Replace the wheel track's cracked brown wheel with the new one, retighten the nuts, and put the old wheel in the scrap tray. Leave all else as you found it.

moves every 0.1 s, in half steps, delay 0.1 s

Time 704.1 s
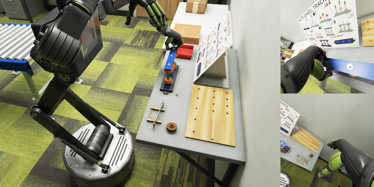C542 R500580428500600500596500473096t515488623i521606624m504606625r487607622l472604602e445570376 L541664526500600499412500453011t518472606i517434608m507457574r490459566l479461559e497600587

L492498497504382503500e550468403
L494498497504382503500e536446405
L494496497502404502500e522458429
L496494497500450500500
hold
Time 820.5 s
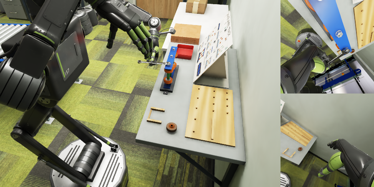C542 R489580390500600500596500473096t515488623i521606624m504606625r487607622l472604602e434570338 L510662493481507402499400493000t513461624i521447625m504447625r490457556l478458551e453611574

L504498513500514500500
L504496511500514498500
L504498511500512498500
L504498511500508500500
L503498509500506500500
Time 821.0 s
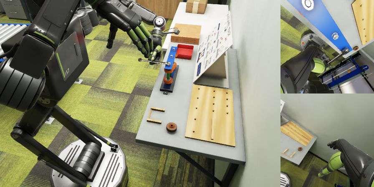C542 R489580390500600500596500473096t515488623i521606624m504606625r487607622l472604602e434570338 L511662495469507405498400493000t513461624i521447625m504447625r490457556l478458551e458610571

L503498509500504500500
L503500509500504500500
L503500509500504498500
L503498507500504498500
L503498509500504500500
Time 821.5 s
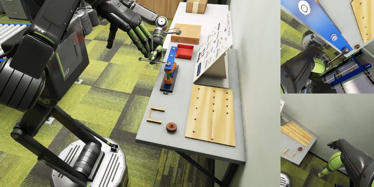C542 R489580390500600500596500473096t515488623i521606624m504606625r487607622l472604602e434570338 L511662496464507407497400494000t513461624i521447625m504447625r490457556l478458551e460610570

L503498509500504500500
L503498509
L503498509500504498500
L505498509500504498500
L503500509500504500500
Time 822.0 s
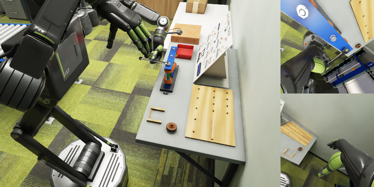C542 R489580390500600500596500473096t515488623i521606624m504606625r487607622l472604602e434570338 L511662497460507408497400494000t513461624i521447625m504447625r490457556l478458551e462610570

L503500509500504500500
L503498507500504500500
L503498507500504500500
L505498509500504498500
L505498509500504498500
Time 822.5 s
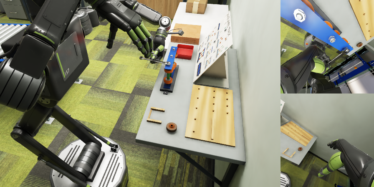C542 R489580390500600500596500473096t515488623i521606624m504606625r487607622l472604602e434570338 L512662497456506410497400494000t513461624i521447625m504447625r490457556l478458551e464610568

L498498500500500500500
hold
hold
hold
hold
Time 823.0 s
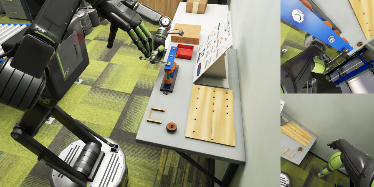C542 R489580390500600500596500473096t515488623i521606624m504606625r487607622l472604602e434570338 L511662497456506411497400494000t512461624i521447625m504447625r490457556l478458551e464610568

hold
L496498499502496498500
L494498497500492498500
L493498495500490500500
L491498492500490500500
L491496494500492500500
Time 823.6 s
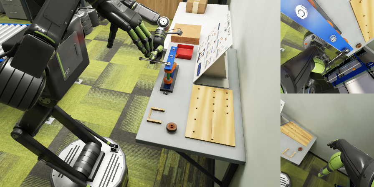C542 R489580390500600500596500473096t515488623i521606624m504606625r487607622l472604602e434570338 L511662497461507408497400494000t512461624i521447625m504447625r490457556l478458551e462610569

L494496497
hold
hold
hold
hold
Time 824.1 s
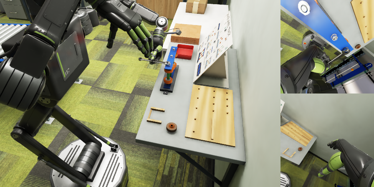C542 R489580390500600500596500473096t515488623i521606624m504606625r487607622l472604602e434570338 L511662496463507407498400494000t512461624i521447625m504447625r490457556l478458551e460610570

hold
L496498499
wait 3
L500498500
L502498502500502500500
L500498502
hold
L494498501
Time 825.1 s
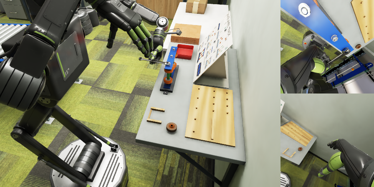C542 R489580390500600500596500473096t515488623i521606624m504606625r487607622l472604602e434570338 L511662497462506408498400494000t512461624i521447625m504447625r490457556l478458551e461610570

L492498501
L490498500
L490498500
L490496500
L488496498
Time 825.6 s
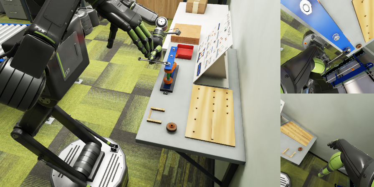C542 R489580390500600500596500473096t515488623i521606624m504606625r487607622l472604602e434570338 L509662497462507408498400494000t512461624i521447625m504447625r490457556l478458551e460610571

L488496498
L488496498
L490496498
hold
hold
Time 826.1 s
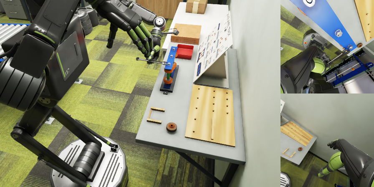C542 R489580390500600500596500473096t515488623i521606624m504606625r487607622l472604602e434570338 L507662497462506408498400494000t512461624i521447625m504447625r490457556l478458551e458611572

L498498500
hold
L493490503502492498500
L486478512502478498500
L486476522500464500500
L498486526498454500500
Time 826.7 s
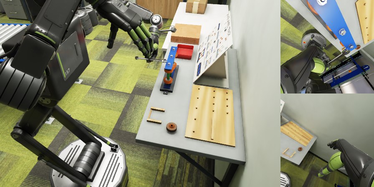C542 R489580390500600500596500473096t515488623i521606624m504606625r487607622l472604602e434570338 L506660499473508404498400493000t512461624i521447625m504447625r490457556l478458551e452611574

L508500524500452500500
L513512518500460500500
L513512510500476500500
L508504503500490500500
hold
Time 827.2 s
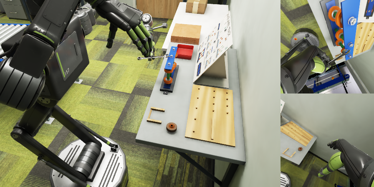C542 R489580390500600500596500473096t515488623i521606624m504606625r487607622l472604602e434570338 L510661504506507400500400493000t512461624i521447625m504447625r490457556l478458551e438613578

hold
L496498499
hold
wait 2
L500498500
L504502503
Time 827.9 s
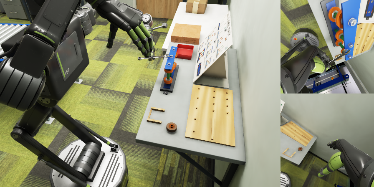C542 R489580390500600500596500473096t515488623i521606624m504606625r487607622l472604602e434570338 L510661504506507400500400493000t512461624i521447625m504447625r490457556l478458551e438613578

L506504503500502500500
L506504503
L504500503500502500500
L504498503
L504498501
